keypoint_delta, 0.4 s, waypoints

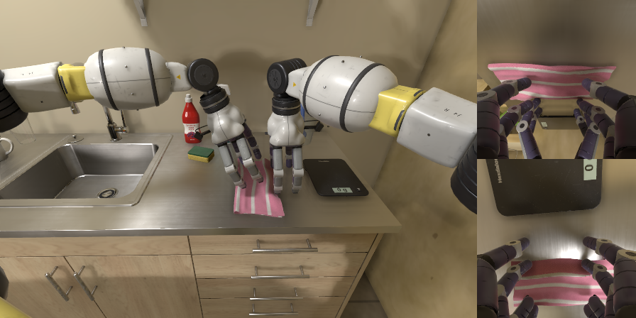R 161 470 639, 8 100 0, -5 0 -100, 119, tips 30 -72 234, 29 72 235, -29 74 235, -29 -74 235. L 40 438 637, 43 90 -2, 4 1 100, 114, tips 29 70 235, 29 -70 234, -29 -70 234, -29 70 234. Camera 1408, 0 54 84, 100 0 0

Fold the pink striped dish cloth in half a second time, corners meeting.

R494499500501501503501500494t500499500i500500500m500499500r500501499 L500500500500501505500500496t500500500i500500500m500500500r500500500
